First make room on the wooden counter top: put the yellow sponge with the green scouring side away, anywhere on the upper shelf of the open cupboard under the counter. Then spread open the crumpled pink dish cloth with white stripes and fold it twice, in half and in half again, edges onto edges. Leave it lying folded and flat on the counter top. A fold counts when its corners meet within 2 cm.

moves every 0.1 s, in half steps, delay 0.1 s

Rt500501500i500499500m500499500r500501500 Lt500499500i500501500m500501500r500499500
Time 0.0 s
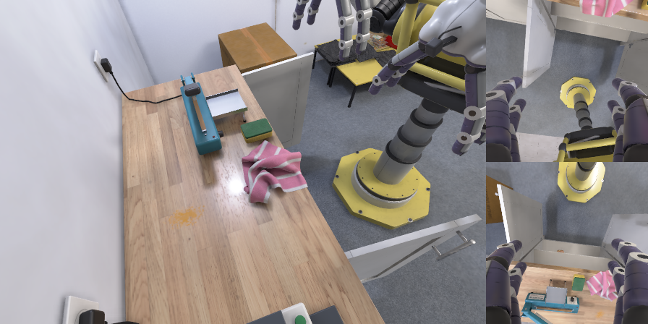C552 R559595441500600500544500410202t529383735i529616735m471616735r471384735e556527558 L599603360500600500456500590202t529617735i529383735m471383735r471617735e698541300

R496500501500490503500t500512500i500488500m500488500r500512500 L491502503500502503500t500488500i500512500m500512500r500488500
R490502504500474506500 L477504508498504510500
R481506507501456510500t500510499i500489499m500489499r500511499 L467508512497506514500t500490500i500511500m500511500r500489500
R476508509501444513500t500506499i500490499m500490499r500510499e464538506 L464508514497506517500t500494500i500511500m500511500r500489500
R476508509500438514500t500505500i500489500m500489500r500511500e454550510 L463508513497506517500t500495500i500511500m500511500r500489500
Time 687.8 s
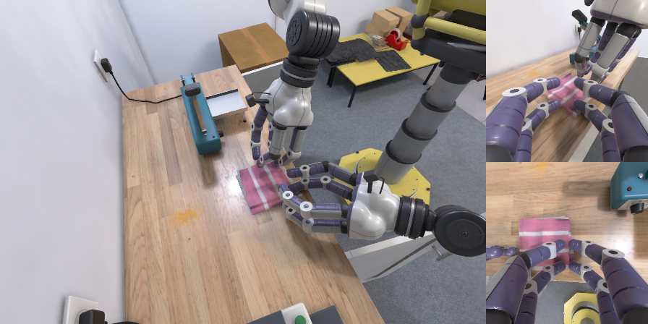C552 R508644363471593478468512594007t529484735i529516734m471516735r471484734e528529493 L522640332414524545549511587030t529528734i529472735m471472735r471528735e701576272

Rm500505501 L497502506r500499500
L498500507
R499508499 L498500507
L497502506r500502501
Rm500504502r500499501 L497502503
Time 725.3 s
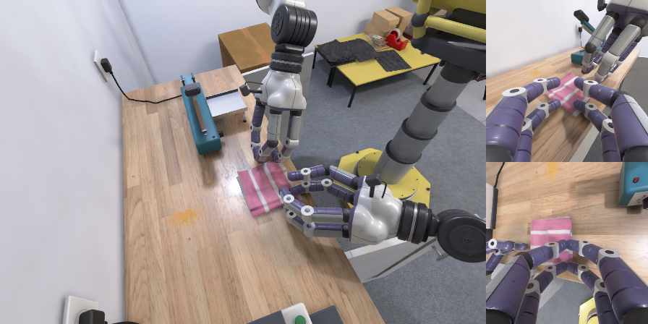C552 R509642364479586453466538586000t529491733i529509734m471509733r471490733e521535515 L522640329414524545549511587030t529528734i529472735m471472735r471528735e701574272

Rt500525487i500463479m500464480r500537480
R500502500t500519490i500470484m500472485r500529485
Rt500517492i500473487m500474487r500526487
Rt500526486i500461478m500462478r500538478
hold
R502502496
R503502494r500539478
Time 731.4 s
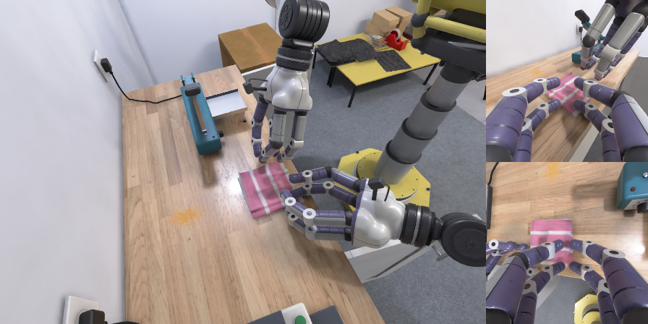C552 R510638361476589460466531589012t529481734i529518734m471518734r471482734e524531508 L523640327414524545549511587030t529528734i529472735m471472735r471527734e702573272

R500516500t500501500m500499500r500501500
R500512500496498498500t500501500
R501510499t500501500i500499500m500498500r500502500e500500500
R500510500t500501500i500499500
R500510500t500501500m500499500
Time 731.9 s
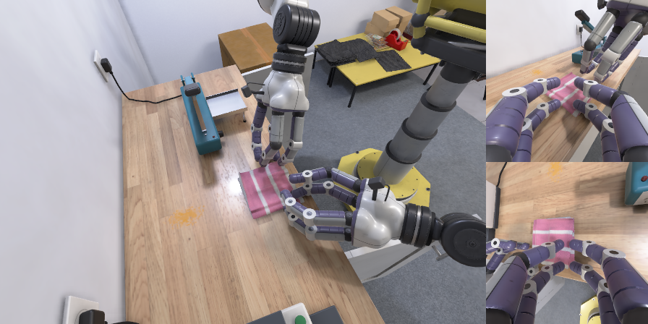C552 R510642361479586453465538586010t529482735i529518735m471518735r471482735e522535513 L523640327414524545549511587030t529528734i529472735m471472735r471527734e702573272

R500510500i500499500 Lr500501501
Rt500501500i500499500m500499500r500501500
hold
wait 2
Rt500505500i500495500m500496500r500506500 Lr500501500
R500502500
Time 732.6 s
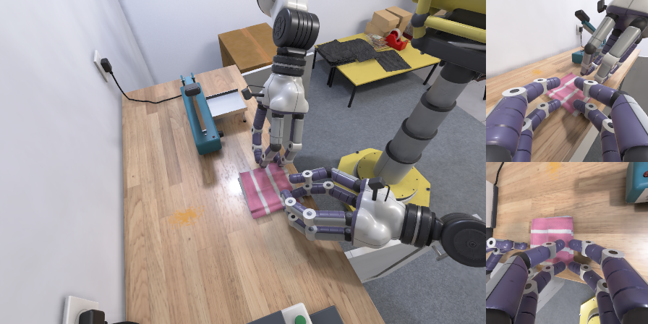C552 R510643361480586453465538586007t529484735i529516735m471515734r471484735e522535513 L523640327414524545549511587030t529528734i529472735m471472735r471528735e702573272

Rt500505500i500495500m500495500r500506500
R500502500t500505500i500495500m500495500r500506500
Rt500505500i500494500m500495500r500507499
Rt500506499i500493499m500494499
R500504500t500506497i500492496m500493497r500509496 Lr500502501
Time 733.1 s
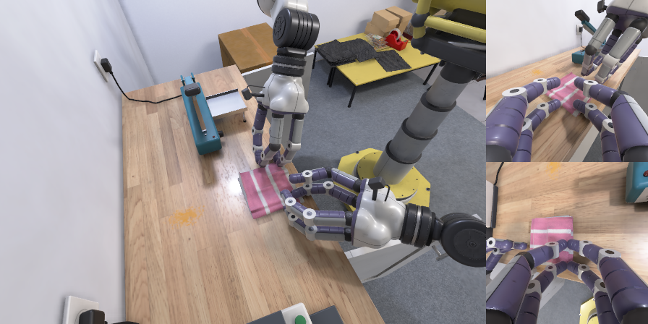C552 R510643361480586453466538586000t529490736i529512736m471511735r471489736e522535513 L523640327414524545549511587030t529528734i529472735m471472735r471528734e702573272

Rt500515493i500479490m500480491r500522490
Rt500524488i500466482m500467483r500536481
Rt500530484i500457475m500458476r500545474
Ri500457475 Lr500501500
R501502499t500529484m500458476r500544474
Ri500457475
hold
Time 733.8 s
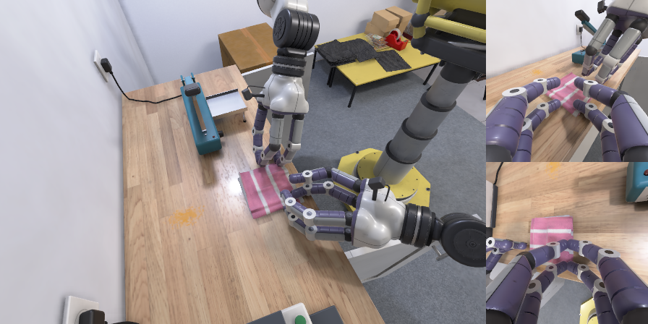C552 R510644361480586453466538586000t529492735i529511735m471509735r471491736e522535513 L523640327414524545549511587030t529528734i529472735m471472735r471528735e702573272

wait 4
R499502496507502502500
R499502493515502505500
R502502490520504506500
R503502492520504506500
R502502493518504508500
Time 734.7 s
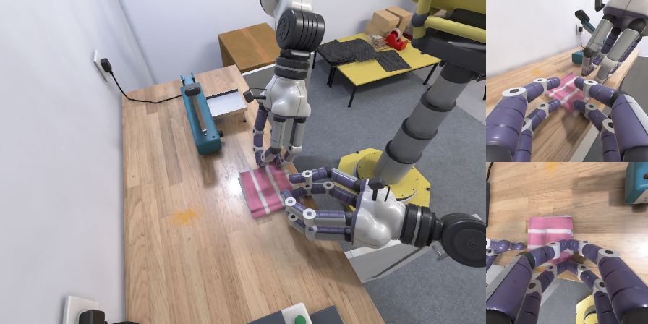C552 R510644360477589461466531589000t529492735i529511735m471509735r471491736e524533506 L523640327414524545549511587030t529528734i529472735m471472735r471528734e702573272

R502502493518504508500
R502504493518504508500
R500504492520504506500
R500504492517504506500
R502506493515504508500
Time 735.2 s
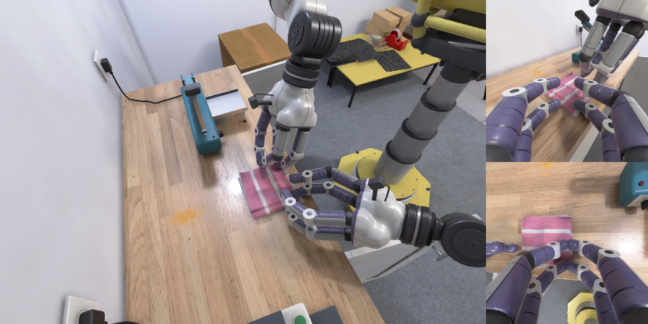C552 R511643359472593476468515594000t529492735i529511735m471509735r471491736e529529491 L523640327414524545549511587030t529528734i529472735m471472735r471528734e702573272

R500506497514502506500
R500506497510502505500
R499506499506502503500
hold
R500508500
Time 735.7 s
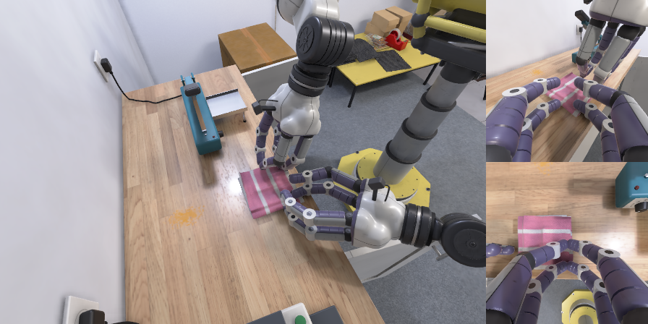C552 R511643358469594485469505595000t529492735i529511735m471509735r471491736e532528483 L523640327414524545549511587030t529528734i529472735m471472735r471528734e702573272

hold
hold
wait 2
R499506501 Lr500501501
R497504500501500501500e506492495
R497502500
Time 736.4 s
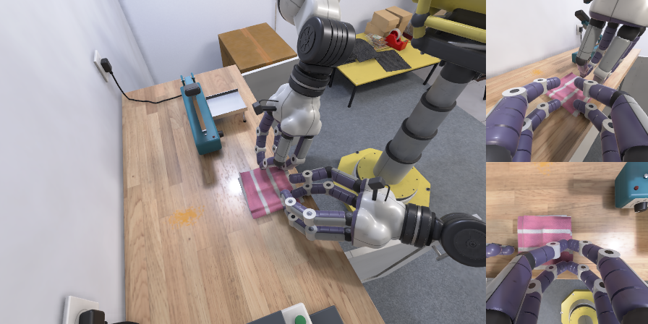C552 R511643358469594486469504595000t529492735i529511735m471509735r471491736e532528482 L523640327414524545549511587030t529528734i529472735m471472735r471528735e702573272

R499498501
R499496501
R497494500 Lr500501500
R499490499
R500488500
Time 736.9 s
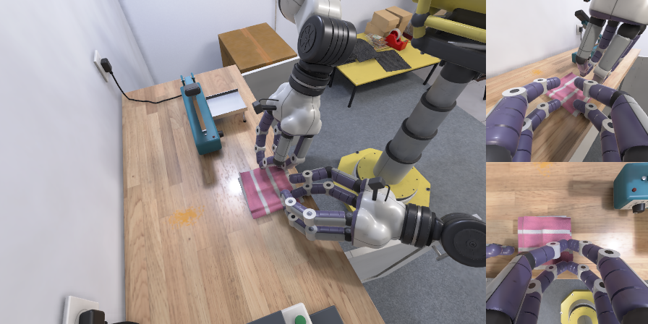C552 R511642359468594486469504595000t529492735i529511735m471509735r471491736e533526482 L523640327414524545549511587030t529528734i529472735m471472735r471528735e702573272

R500482503496500498500
R497478508492498497500
R491474520485496495500
R492474527478496494500t500498500i500499499m500501500r500500499 Lr500501500
R494482522r500499499
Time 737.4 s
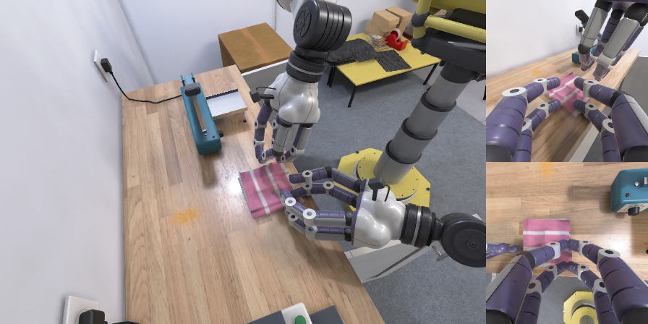C552 R510637361470593478468511594000t529492735i529511735m471509735r471491736e531525489 L523640327414524545549511587030t529528734i529472735m471472735r471528735e702573272

R497494508493498496500t500499499m500500499r500500498
Rt500509495i500486493m500487493r500514493
Rt500507496i500488495m500489495r500512495
Rt500502499i500496498m500497498r500504498
Rt500498500i500500499m500501499r500500499 L500494500
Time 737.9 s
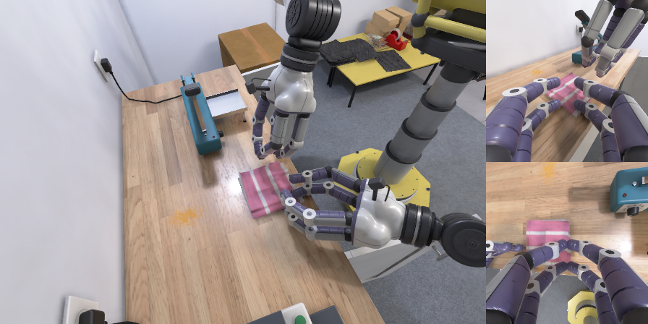C552 R510635362473592473467517593000t529490734i529511734m471510734r471489735e528526498 L523640327414524545549511587030t529528734i529472735m471472735r471528735e702573272

R500500500t500488500i500510500m500511500r500490500 L501482501
Rt500481500i500519500m500519500r500481500 L515470505497496500500
Rt500482500i500519501m500519501r500481501 L535464508496492498500r500499500
Rt500490500 L552466511496488496500
Rt500497500i500504500m500504500r500496500 L557468517496484493500
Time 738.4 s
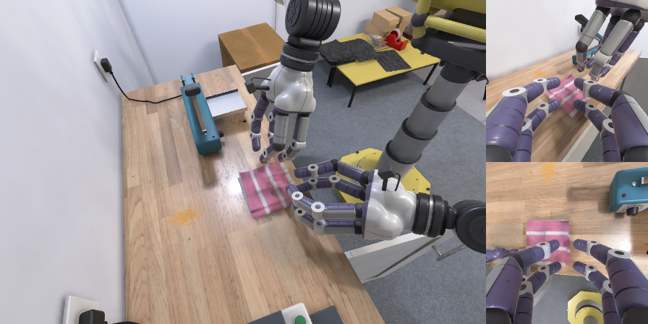C552 R510635362473592473467518593034t529470734i529529735m471529734r471471735e528526499 L528634328412526541545512589030t529528734i529472735m471472735r471528735e707571270

Re501500499 L554476529496482493500e569564477
Rt500501500m500499500 L548484537496478493500e551586485
R501500499 L540490542495474494500e526588495
R502500496499500501500i500499500 L532490549495470494500e501592504
R503500494497500500500t500501500m500499500r500501500 L529492555496468493500
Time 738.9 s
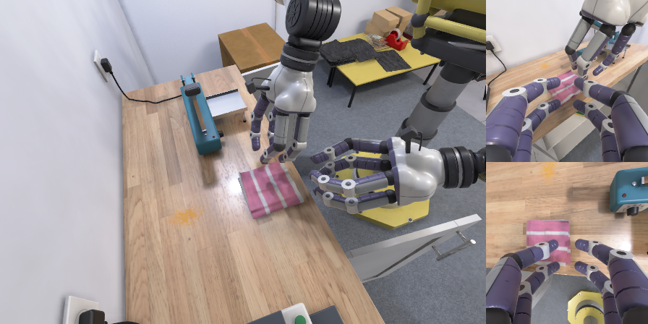C552 R510635362473592473467518593037t529469734i529531735m471531734r471469735e528525499 L541630336408535519526515596030t529528734i529472735m471472735r471527735e722587265

R502500493496500498500 L528498559496466493500
R500500494496500498500 L522498564497466494500
R502500493496498498500 L516500573497466494500e398528541
R504500493494498497500 L510500584500464494500e370500554
R503500494 L497502590503466497500e359502569
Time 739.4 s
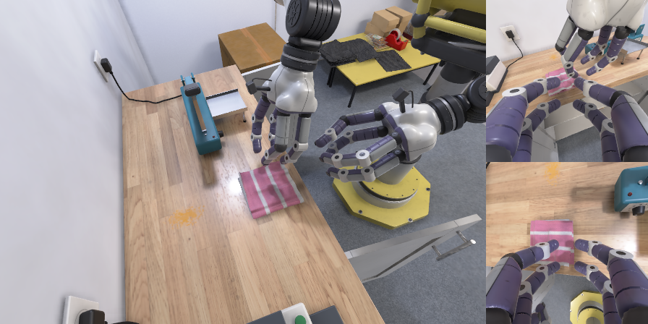C552 R511635360474592469467521592035t529470734i529530735m471530734r471470734e528526499 L548629350410542490497516599030t529528734i529472735m471472735r471527735e707600271

R502500496494500500500 L490504592506470497500e363508577
R503498492494498500500 L489504576506476497500e385516576
R502500496494498500500 L491504552501484499500e423508553
L493502528500492500500e458502531
R500500500
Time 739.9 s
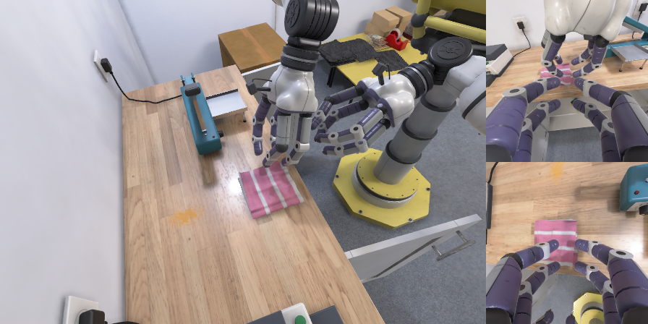C552 R511635358475590466466525591035t529470734i529530735m471530734r471470734e527527501 L547629367414543473477512596030t529528734i529472735m471472735r471527735e679602287

hold
hold
hold
R504478496t500496500i500504500m500504500r500496500 L512492489499504499500t500503500i500496500m500496500r500504500
R510454490t500484500i500516500m500516500r500484500 L525480474499506499500t500515500i500484500m500484500r500516500
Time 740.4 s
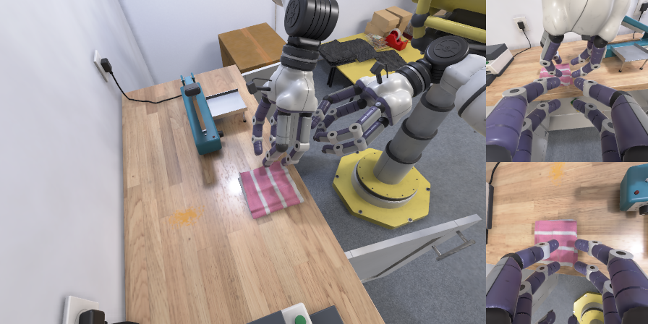C552 R511635358475590465466525591035t529470734i529530735m471530734r471470734e527527501 L547629368414544473476513596030t529528734i529472735m471472735r471527735e677602288

R516432491t500478500i500522500m500522500r500478500e516470499 L538468462497510500500t500524500i500475500m500475500r500525500
R518424499r500482500e517464506 L545464452496510498500
R518426519499500499500e513464529 L545464446497512497500
R520434542497500500500 L541464450500510497500
R519442559496500501500 L537466452502510496500
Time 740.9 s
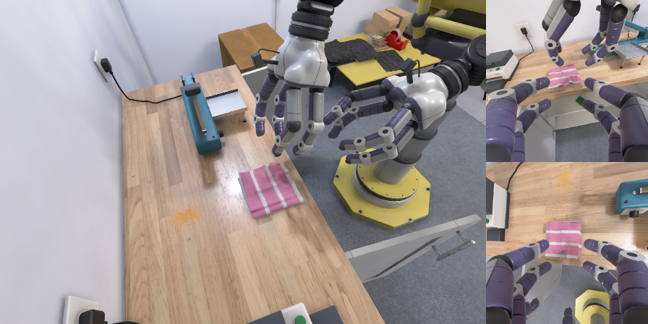C552 R515617360475590464466527590080t529447734i529552735m471552734r471448735e530520504 L558621357413544479485516598079t529552734i529447735m471447735r471552735e693595277

R519448564497500500500 L534468454502510496500
R518450566499500499500 L534470454500508497500
R518452563499500499500 L532472456501508499500
R515460554 L527476464501508499500
R512472539501500499500 L519482474
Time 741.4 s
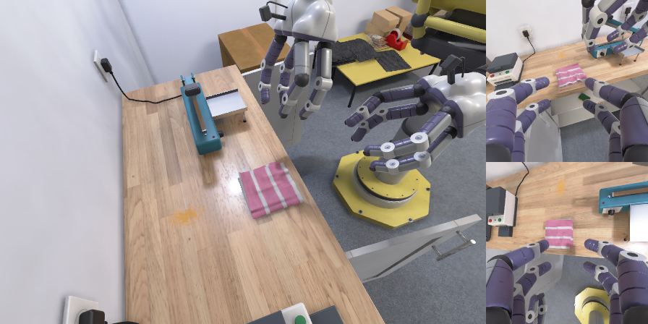C552 R520602376473587459465531589080t529447734i529553735m471553734r471447735e531515525 L567613346412546487494515599080t529552734i529447735m471447735r471553735e714589267

R504488521e507490519 L509492483500502497500
hold
hold
hold
R500500500
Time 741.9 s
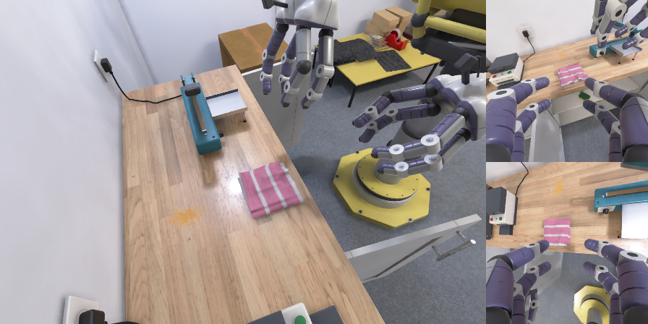C552 R521600380474588460466531589080t529447734i529553735m471553734r471447735e532513531 L569611343412547489496515599080t529552734i529447735m471447735r471553735e721587265

hold
hold
R500500500
hold
R503498500
hold
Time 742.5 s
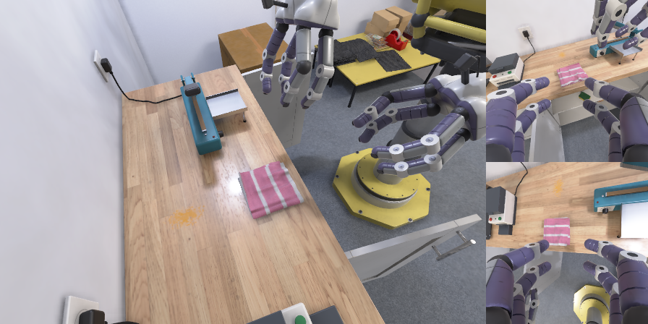C552 R521600380474588460466530589080t529447734i529553735m471553734r471447735e532513530 L569611343412547489496515599080t529552734i529447735m471447735r471553735e721587265

R500500500
hold
hold
hold
hold
hold
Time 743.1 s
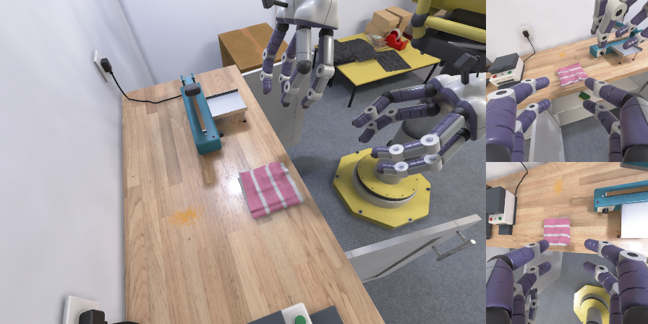C552 R522599380474588460466530589080t529447734i529553735m471553734r471447735e532513530 L569611343412547489496515599080t529552734i529447735m471447735r471553735e721587265

hold
hold
hold
hold
hold
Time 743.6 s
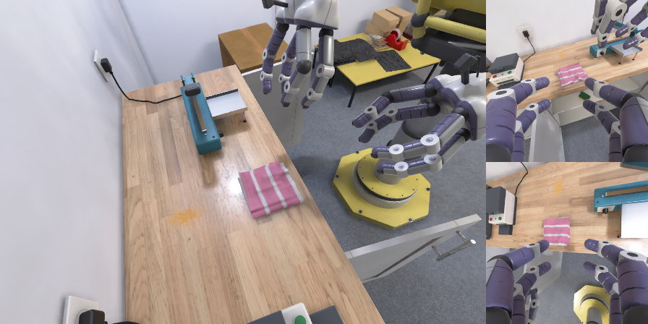C552 R522599380474588460466530589080t529447734i529553735m471553734r471447735e532513530 L569611343412547489496515599080t529552734i529447735m471447735r471553735e721587265

done
